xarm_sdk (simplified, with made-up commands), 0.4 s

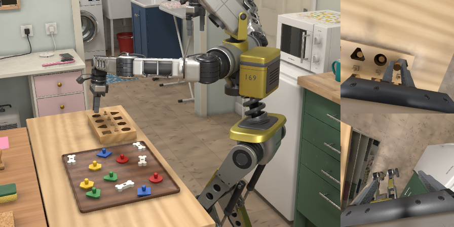R 378 -278 346, 0 0 -100, 0 -100 0, 110. L 598 236 76, 9 14 -99, 79 -61 -1, 20. Base. Camera -745 1698 800, 51 -78 -36, -84 -54 -3
right.set_servo_cartesian([378.3, -278.0, 346.2, 179.9, 0.0, 0.0])
right.set_gripper_position(850)
left.set_servo_cartesian([598.3, 236.0, 75.9, -179.3, -9.6, 52.5])
left.set_gripper_position(154)
base.move(0.0, 0.0, 0.0)

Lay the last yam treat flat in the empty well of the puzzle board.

right.set_servo_cartesian([378.0, -277.8, 346.4, 180.0, 0.0, 0.0])
left.set_servo_cartesian([611.4, 225.9, 75.0, -179.7, -10.0, 52.4])
left.set_gripper_position(124)
